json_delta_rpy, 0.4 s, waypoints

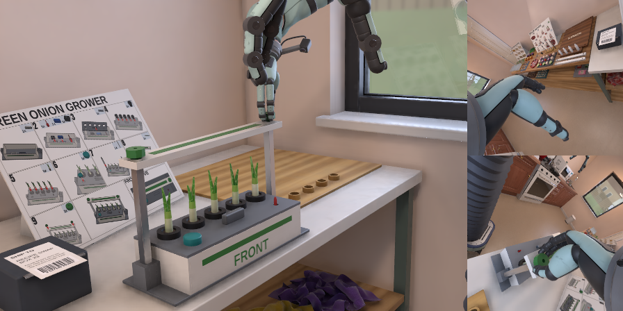R 324 -495 236, 0 0 -100, 45 89 0, 22, tips 12 22 104, 20 55 105, 6 57 106. L 457 114 383, 0 0 -100, -100 0 0, 81, tips 13 10 103, 18 -89 104, 3 -90 105. Base. Camera 613 518 421, -20 -95 -25, -97 22 -5

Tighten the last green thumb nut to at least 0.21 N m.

{"right": {"position": {"x": 0.7, "y": 0.7, "z": 3.5}, "rotation": {"roll": 0.1, "pitch": -0.3, "yaw": 17.1}, "grip": 0.31, "thumb": {"thumb_x": 0.7, "thumb_y": -2.0, "thumb_z": 0.3}, "index": {"index_x": 0.2, "index_y": 1.7, "index_z": 0.2}, "middle": {"middle_x": 0.0, "middle_y": 1.3, "middle_z": 0.1}}, "left": {"position": {"x": 0.8, "y": 0.7, "z": -0.4}}}
